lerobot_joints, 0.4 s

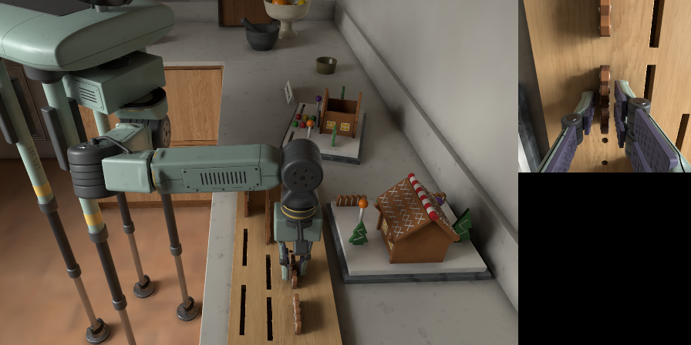R joints 62 110 -85 91 -70 94 88, 741 -134 44, 0 0 -100, -85 -52 0, 21. Torso joints 618. Base. Camera 977 -648 682, -43 69 -59, 85 53 0
{"j1.pos": 62.3, "j2.pos": 109.9, "j3.pos": -85.3, "j4.pos": 90.6, "j5.pos": -70.2, "j6.pos": 94.3, "j7.pos": 88.3, "grip.pos": 17, "t1.pos": 618.4, "forward.pos": 0.0, "left.pos": 0.0, "turn_left.pos": 0.0}

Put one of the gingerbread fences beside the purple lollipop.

{"j1.pos": 62.3, "j2.pos": 109.8, "j3.pos": -85.4, "j4.pos": 90.6, "j5.pos": -70.2, "j6.pos": 94.2, "j7.pos": 88.3, "grip.pos": 6, "t1.pos": 618.4, "forward.pos": 0.1, "left.pos": 0.2, "turn_left.pos": 0.0}
